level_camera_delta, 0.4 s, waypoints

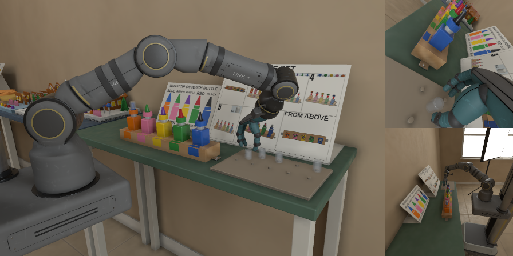R 155 280 767, 0 100 0, -49 0 87, 39, tips 13 13 104, 20 65 105, 5 65 105. Base. Camera 329, -1 28 96, 100 4 0

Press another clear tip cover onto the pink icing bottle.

R498521500500500500488t500507500i500494500m501494500 B500500500
